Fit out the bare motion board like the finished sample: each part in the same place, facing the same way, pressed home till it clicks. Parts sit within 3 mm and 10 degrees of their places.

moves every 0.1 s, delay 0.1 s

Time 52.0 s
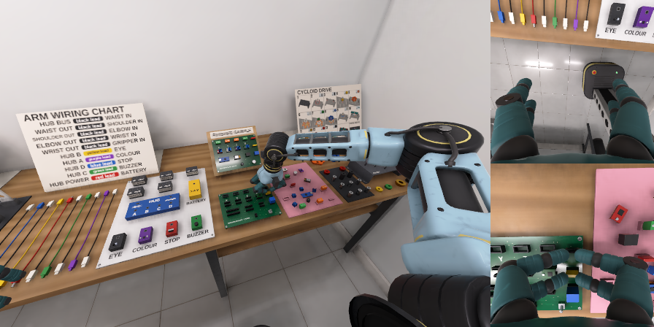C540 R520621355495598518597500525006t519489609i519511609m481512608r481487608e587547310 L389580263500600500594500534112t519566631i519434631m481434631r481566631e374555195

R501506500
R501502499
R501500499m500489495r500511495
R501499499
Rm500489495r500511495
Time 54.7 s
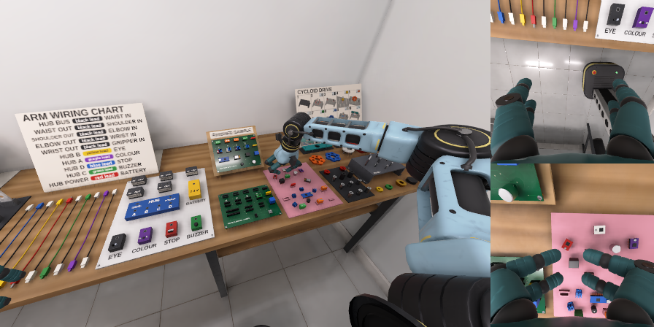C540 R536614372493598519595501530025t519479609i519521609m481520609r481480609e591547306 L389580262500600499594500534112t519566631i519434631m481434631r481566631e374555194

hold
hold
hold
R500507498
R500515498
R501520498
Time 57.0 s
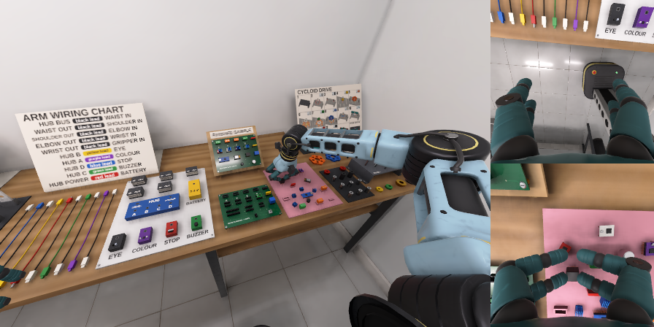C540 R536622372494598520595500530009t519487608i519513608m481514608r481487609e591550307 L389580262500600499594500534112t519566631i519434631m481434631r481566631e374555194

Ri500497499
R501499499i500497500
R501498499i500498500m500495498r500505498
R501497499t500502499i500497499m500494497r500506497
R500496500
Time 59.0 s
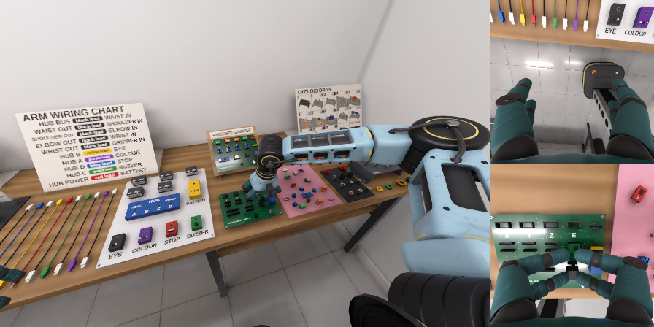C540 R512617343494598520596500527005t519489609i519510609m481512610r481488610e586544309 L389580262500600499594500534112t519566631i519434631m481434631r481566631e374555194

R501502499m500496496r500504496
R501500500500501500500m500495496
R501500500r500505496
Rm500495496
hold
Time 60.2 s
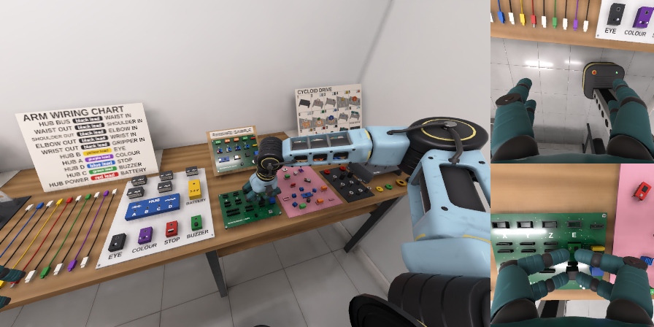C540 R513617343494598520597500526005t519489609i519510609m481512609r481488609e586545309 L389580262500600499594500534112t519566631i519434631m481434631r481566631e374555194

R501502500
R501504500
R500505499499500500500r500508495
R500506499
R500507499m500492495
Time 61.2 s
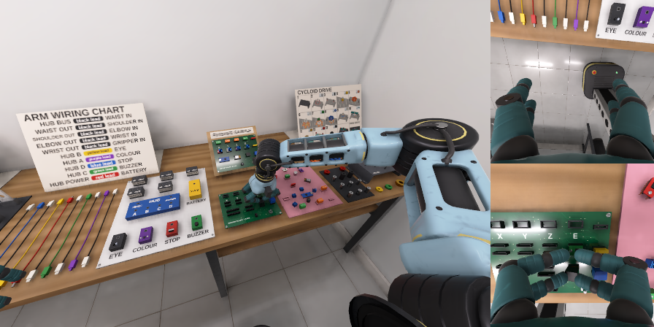C540 R512620344495598518596500527005t519489609i519510609m481511606r481486610e585546311 L389580263500600500594500534112t519566631i519434631m481434631r481566631e374555195

R502508500m500493500r500512493
R503504499m500493501
R503501499m500493502r500513493
hold
R502502499m500494502r500514492
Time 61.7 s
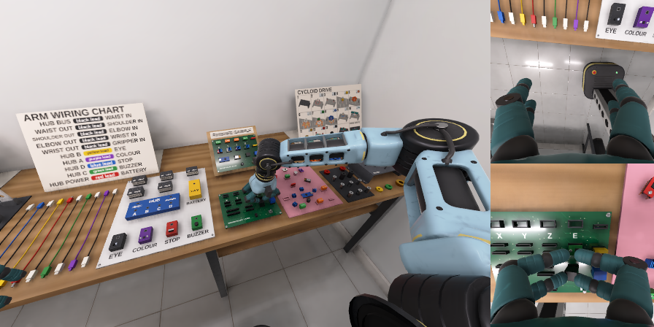C540 R513619344495598517596500527005t519489609i519510609m481510608r481486611e585546310 L389580263500600499594500534112t519566631i519434631m481434631r481566631e374555194

Rr500515491
Rr500515490
Rm500494501r500515489
Rm500494500
Rr500515488
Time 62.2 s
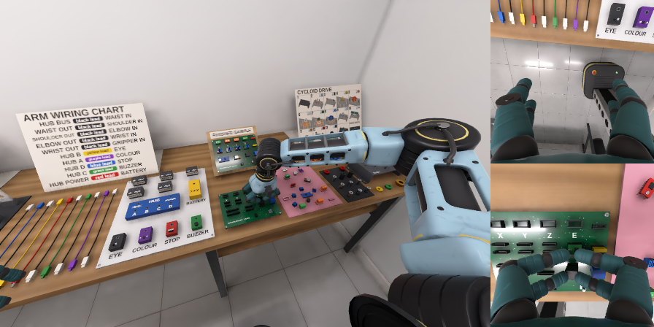C540 R513619344495598517596500527005t519489609i519510609m481513612r481489610e585546310 L389580263500600500594500534112t519566631i519434631m481434631r481566631e374555194

hold
Rt500491500i500509500m500501498r500505490
Rt500487500i500513500m500507497r500500491
Rt500489500m500508497r500498491
Ri500507500m500509498r500495495
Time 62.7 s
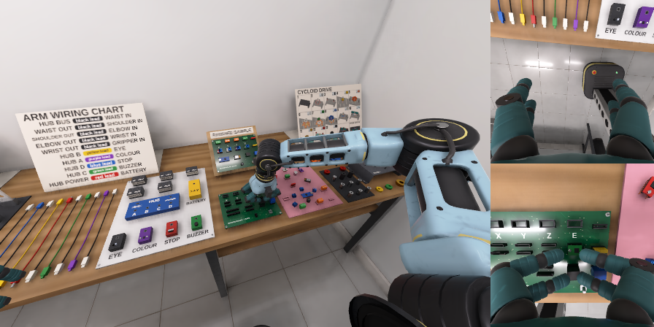C540 R513620343495598518596500527025t519479609i519520609m481517609r481489603e585546310 L389580263500600499594500534112t519566631i519434631m481434631r481566631e374555194

Rm500507500r500490504
Rm500504500r500490506
R500498499
R500494500
R501489500r500498502
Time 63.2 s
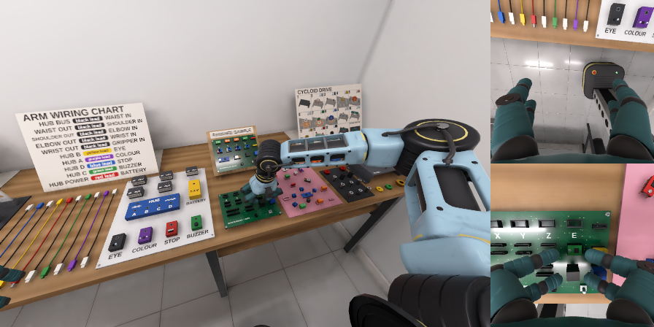C540 R513619343495598518596500527030t519477609i519523609m481523609r481478608e585546310 L389580262500600499594500534112t519566631i519434631m481434631r481566631e374555194

R501485500
R501485499e500492498
R501489499
hold
hold
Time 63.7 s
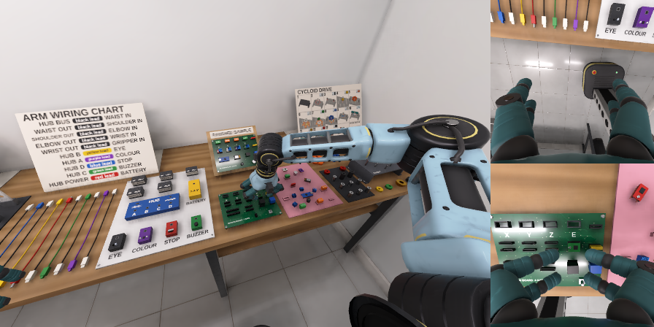C540 R513615343495598518596500527030t519477609i519523609m481523609r481477609e586543309 L389580262500600499594500534112t519566631i519434631m481434631r481566631e374555194

hold
hold
R500504499501500500500
R500508499502500501500
R500511499
R501511499502500501500
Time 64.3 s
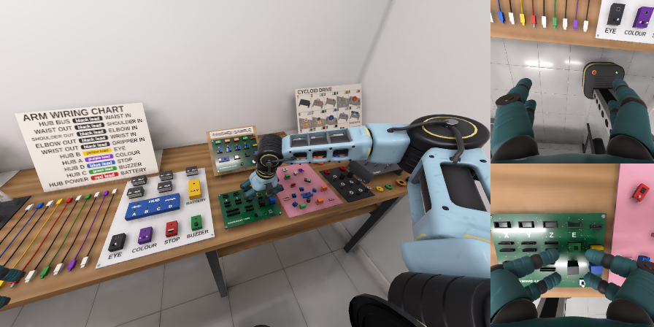C540 R512617343495598519596500527030t519477609i519523609m481523609r481477609e586544309 L389580262500600499594500534112t519566631i519434631m481434631r481566631e374555194

R501509499
R501506499
hold
hold
hold
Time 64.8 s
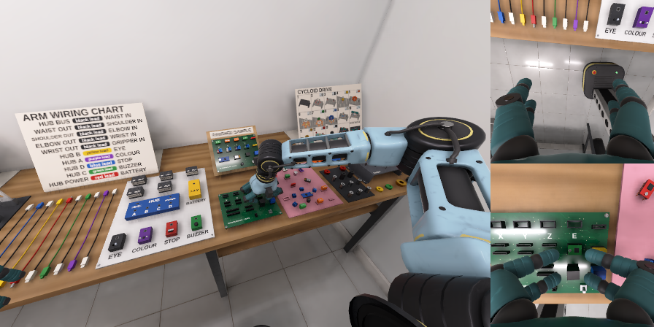C540 R513619343494598520596500527030t519477609i519523609m481523609r481477609e586545309 L389580262500600499594500534112t519566631i519434631m481434631r481566631e374555194

hold
Rt500512500i500488500m500488500r500512500
hold
Rt500508500i500491500m500491501r500508500
Rt500502498i500496498m500497498r500504498
Rt500501500i500499500m500499500r500501500
Rt500503498i500498498m500497498r500503498
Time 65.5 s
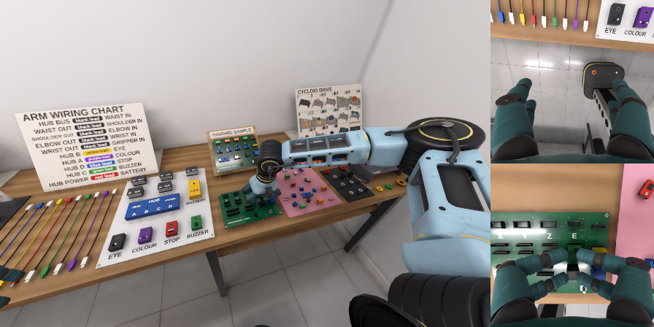C540 R513619343494598520596500527009t519487609i519512608m481513608r481487609e586545309 L389580262500600499594500534112t519566631i519434631m481434631r481566631e374555194

Rt500504498i500495497m500495497r500505497
Rt500504497i500494496m500494496r500506496
hold
Rt500498503i500502503m500498501r500501501
R501499499t500497503
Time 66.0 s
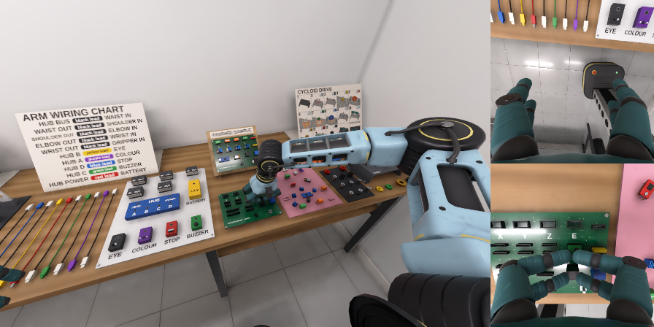C540 R513619343494598520596500527001t519491608i519508607m481513609r481488609e586545309 L389580262500600499594500534112t519566631i519434631m481434631r481566631e374555194

Rm500497501
hold
R500500500r500502499
hold
Rm500497499
Rr500503498
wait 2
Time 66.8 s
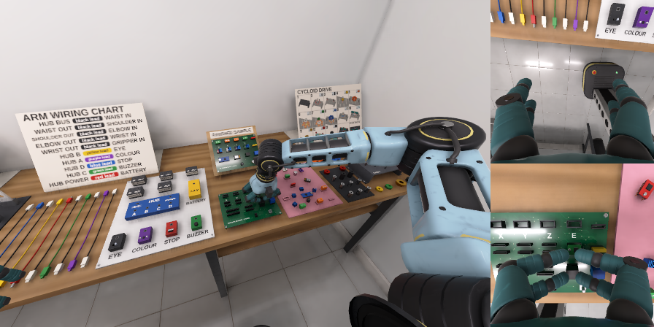C540 R513619343494598520596500527006t519489609i519511609m481512610r481488610e586545309 L389580263500600499594500534112t519566631i519434631m481434631r481566631e374555194

R500501500m500496499
R500502500m500496498r500504497
R500504500
R500507500
R500509500
R500510500m500495498r500505497
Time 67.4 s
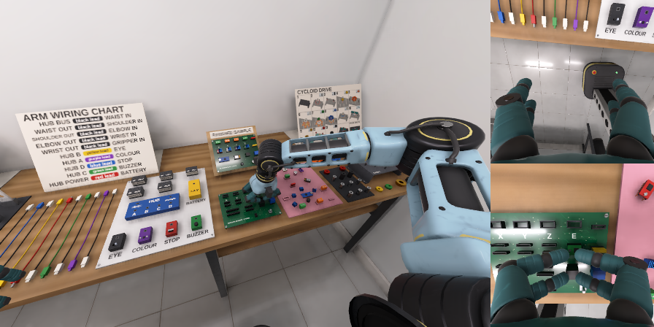C540 R512620344494598520596500527006t519489609i519511609m481512609r481488609e586545310 L389580263500600500594500534112t519566631i519434631m481434631r481566631e374555194

R500509500
hold
R501506500m500494500r500505499
R501502499m500493500
R501500499r500506499
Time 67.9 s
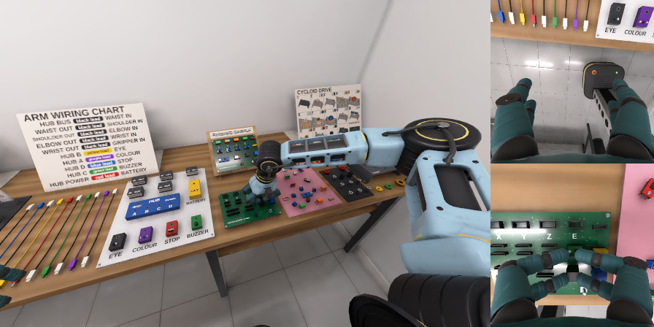C540 R512620344494598520596500527006t519489609i519511609m481512609r481488609e585545310 L389580263500600499594500534112t519566631i519434631m481434631r481566631e374555195

R501500499m500493500r500506499
Rm500493499
hold
Rm500493498r500507497
hold
Rm500492497r500507496
Rt500491500i500510500m500503498r500497497
Rm500505497r500495496
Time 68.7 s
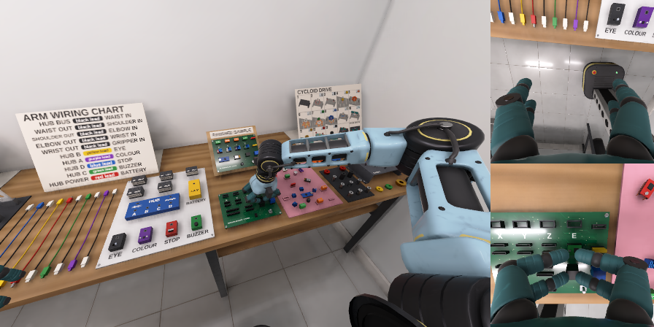C540 R513619344494598520596500527006t519489609i519511609m481512611r481488611e586545310 L389580263500600500594500534112t519566631i519434631m481434631r481566631e374555194

Rt500492500m500506497r500494496
Rm500507499r500494500
Rr500495502
Rm500503501r500497502
R501493500m500502501
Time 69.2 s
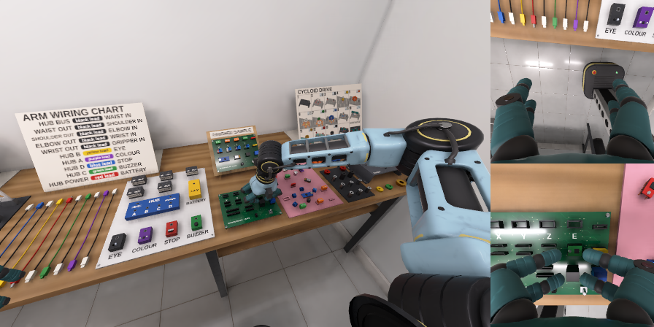C540 R513620343494598520596500527025t519480609i519521609m481519608r481481608e586545309 L389580262500600499594500534112t519566631i519434631m481434631r481566631e374555194

R501482500
R507471504
R517465511
R531468521
R544478530e525501483
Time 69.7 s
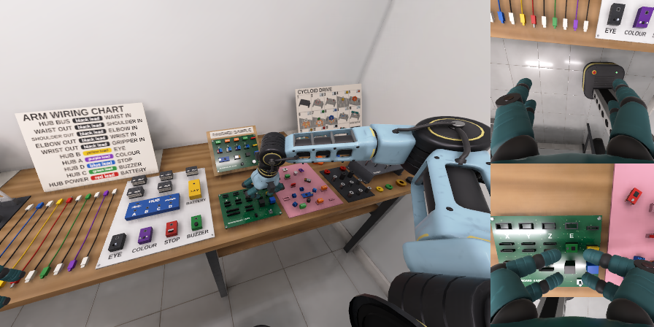C540 R515611345494598520596500527025t519479609i519521609m481520609r481480609e590544306 L389580262500600499594500534112t519566631i519434631m481434631r481566631e374555194

R553488537e526505482
R558496540e522507484
R559501540
R557504539
R547511532
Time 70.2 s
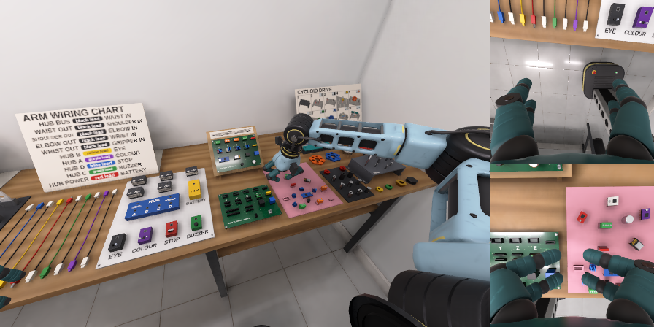C540 R536608360493598520596501527025t519479609i519521609m481520609r481480609e599547300 L389580262500600499594500534112t519566631i519434631m481434631r481566631e374555194

R531520521501499499500
R516521510
R506515503
R502507500
hold
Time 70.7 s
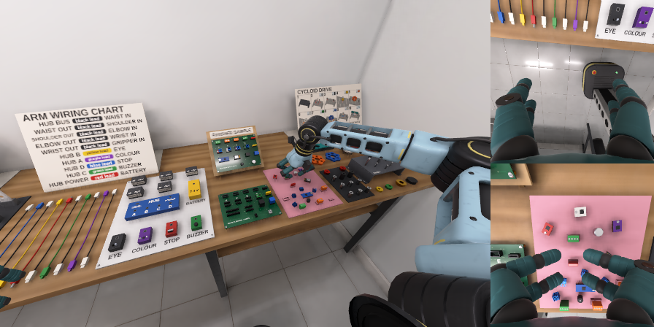C540 R546614367494598520596500528025t519479609i519521609m481520609r481480609e600549299 L389580262500600499594500534112t519566631i519434631m481434631r481566631e374555194

hold
hold
R501508499500501500500
R501516498
R501521498
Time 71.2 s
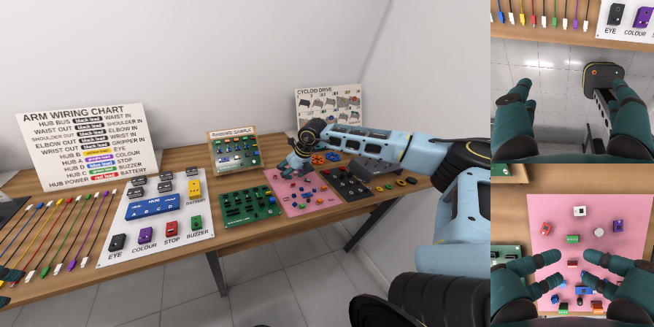C540 R546617367494598520596500527025t519479609i519521609m481520609r481480609e600550299 L389580263500600499594500534112t519566631i519434631m481434631r481566631e374555194

R501521498
R500517499
R500512499
R500507499
hold
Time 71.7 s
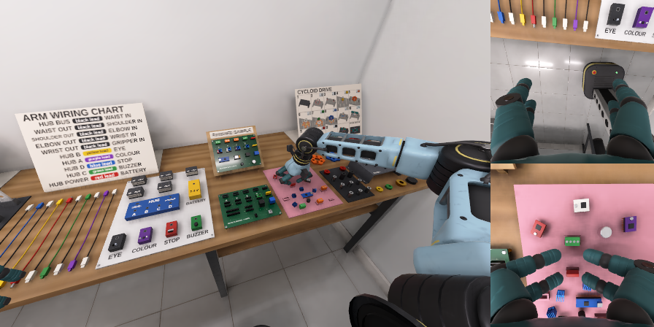C540 R546623367494598520596500527025t519479609i519521609m481520609r481480609e599551300 L389580262500600499594500534112t519566631i519434631m481434631r481566631e374555194

hold
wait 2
Rt500505500i500495500m500495500r500505500
hold
Rt500505500i500495500r500505500
Rt500505500i500495500m500495500r500505500
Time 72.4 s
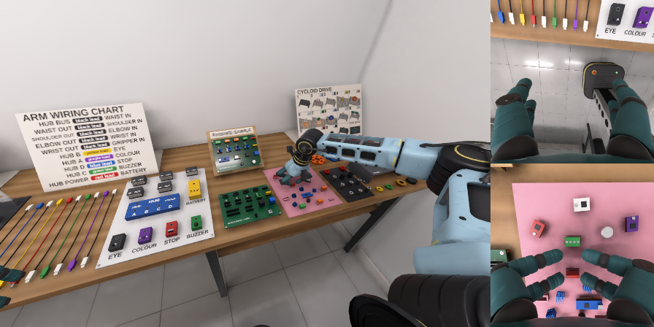C540 R546623367494598520596500527017t519484609i519517609m481517609r481483609e599552300 L389580262500600499594500534112t519566631i519434631m481434631r481566631e374555194

Rt500505500i500495500m500495500r500505500
Rt500500499i500499500m500499500r500501500
Rt500500498i500498498m500499498r500502498
Rt500500498i500498497m500498498r500502498
hold
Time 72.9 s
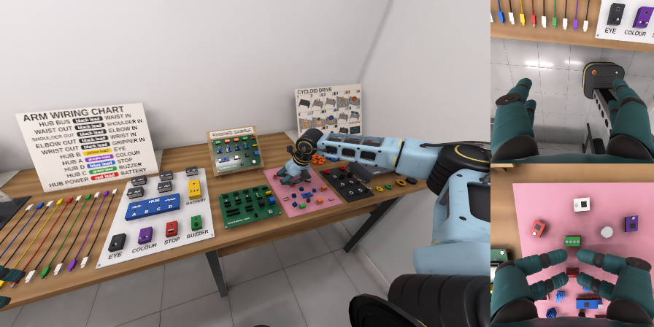C540 R546623367494598520596500527010t519487608i519513609m481513608r481487608e599552300 L389580263500600499594500534112t519566631i519434631m481434631r481566631e374555194

R500499499t500502500i500497499m500497499r500503499
R500498499t500502500i500497499m500497499r500503499
Rt500502499m500496498r500504498
R501497499t500503499i500497499m500495497r500505497
R501496499i500497499m500494497r500506497
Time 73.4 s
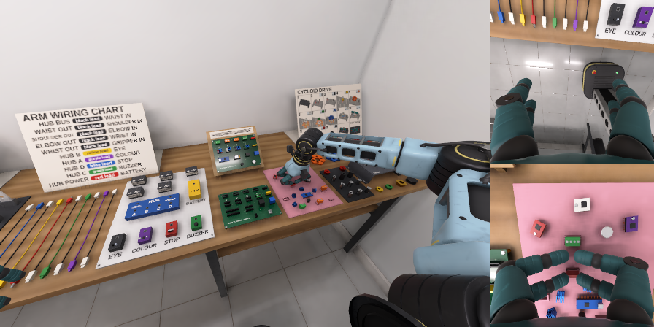C540 R546623367494598520596500527003t519490607i519509606m481513608r481488608e600551300 L389580262500600499594500534112t519566631i519434631m481434631r481566631e374555194

R501488499
R500476499
R490466498t500498503i500504504m500498501r500501501
R472463495e488483508
R452470492t500498502i500504503
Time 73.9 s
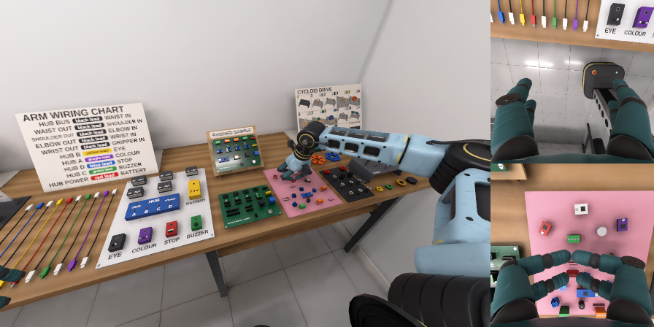C540 R542613366494598521596500527004t519490609i519510609m481512610r481488610e599549300 L389580263500600499594500534112t519566631i519434631m481434631r481566631e374555194

R436481490m500497500r500502500
R434496489
R441510490
R457519492500500501500r500503498
R475523494m500497498
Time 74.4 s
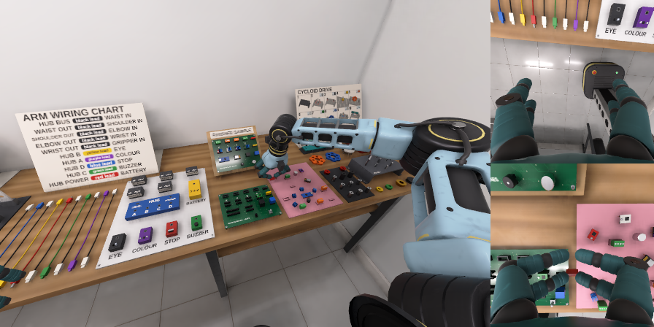C540 R521612363495598520596499527006t519489609i519511609m481512611r481487611e586545309 L389580262500600499594500534112t519566631i519434631m481434631r481566631e374555194

R489520496
R497513498r500504497
R500506499m500497497
hold
Rr500504497
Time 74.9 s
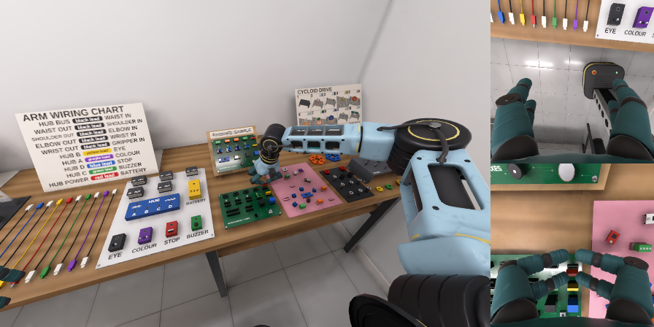C540 R518618363494598520596500527006t519489609i519511609m481512610r481488610e583546311 L389580262500600499594500534112t519566631i519434631m481434631r481566631e374555194

Rm500496497
Rm500496496r500505497
Rm500495496
Rr500505496
hold
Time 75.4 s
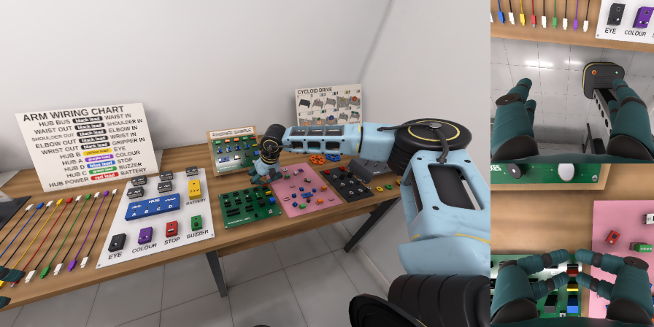C540 R518618363494598520596500527006t519489609i519511609m481512610r481488610e584546311 L389580262500600499594500534112t519566631i519434631m481434631r481566631e374555194

hold
Rm500494496
R501500499499500500500r500506496
R501501499497500500500
R500503499
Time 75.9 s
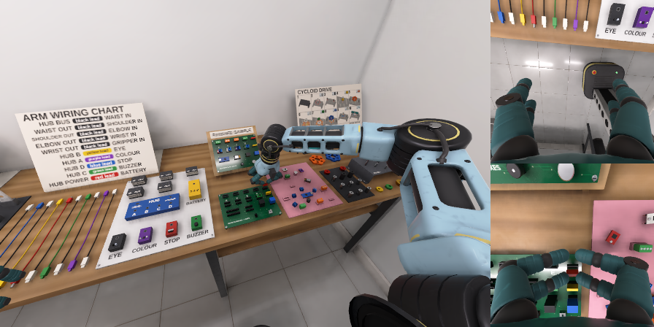C540 R518618362494598519596501527006t519489609i519511609m481512610r481488610e583546311 L389580262500600499594500534112t519566631i519434631m481434631r481566631e374555194

R500504499497500499500m500493496
R501505499
R501506500m500493495r500507495
R501507500500500500500
R501509500
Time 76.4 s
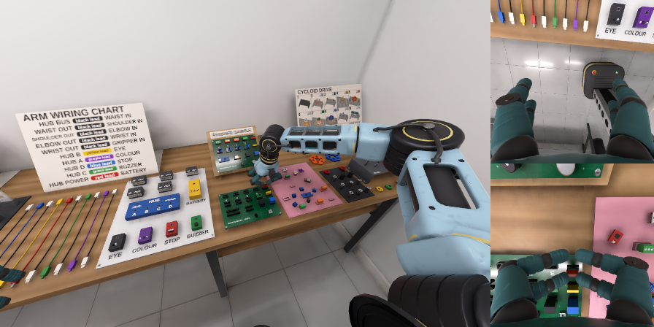C540 R518619363495598517596500527006t519489609i519511609m481513609r481488609e582547312 L389580263500600500594500534112t519566631i519434631m481434631r481566631e374555194

R501511500m500492495
R500512500m500491495
R500511500m500490495r500506499
Rm500488494
R500507499m500487494r500504501
